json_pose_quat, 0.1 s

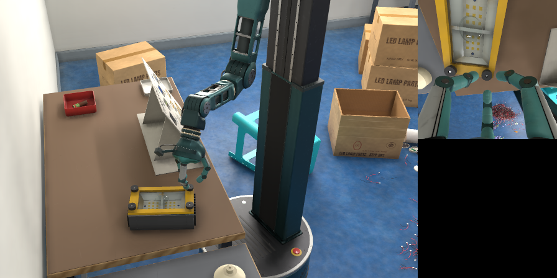R 456 180 122, 0 0 -100, -82 -57 0, 40, tips 0 -28 153, 24 14 153, -25 14 153. Base. Camera 1058 1179 1117, -45 -67 -58, -83 56 0
{"arm": {"position": [0.456, 0.180, 0.122], "rotation": [0.001, -0.887, 0.462, 0.001], "gripper": 0.040, "thumb": [0.000, -0.028, 0.153], "index": [0.024, 0.014, 0.153], "middle": [-0.025, 0.014, 0.153]}, "base": [0.000, 0.000, 0.000]}

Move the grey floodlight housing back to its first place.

{"arm": {"position": [0.456, 0.181, 0.122]}, "base": [0.001, 0.000, -0.003]}
